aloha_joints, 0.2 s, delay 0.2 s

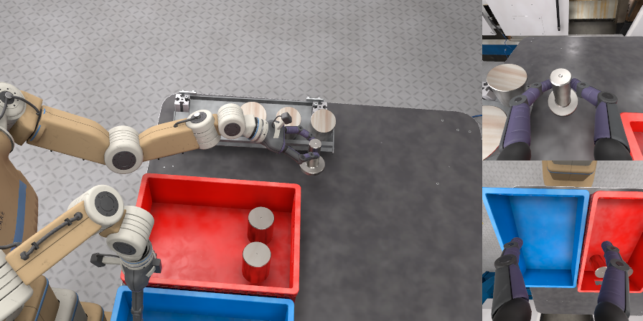R joints 134 -9 -121 75 -64 50 84, 408 -44 234, 0 0 -100, 0 100 0, 126, tips 0 -74 146, 0 74 147. L joints 54 6 22 54 -7 -43 76, 739 426 152, 90 8 -44, 9 -100 0, 25, tips 0 19 146, 0 -22 146. Torso joints 497. Camera 631 -527 1329, -5 60 -80, 99 10 2
[0.935, 0.097, 0.388, 0.940, -0.122, -0.745, 1.333, 0.19, 0.000, 0.019, 0.146, 0.000, -0.022, 0.146, 2.332, -0.164, -2.115, 1.304, -1.112, 0.871, 1.468, 1.00, 0.000, -0.074, 0.146, 0.000, 0.074, 0.147, 0.497]

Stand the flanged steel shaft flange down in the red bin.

[0.983, 0.064, 0.358, 1.171, -0.094, -1.013, 1.343, 0.08, 0.000, -0.007, 0.132, 0.000, 0.015, 0.127, 2.331, -0.163, -2.114, 1.306, -1.112, 0.869, 1.469, 1.00, 0.000, -0.074, 0.146, 0.000, 0.074, 0.147, 0.497]
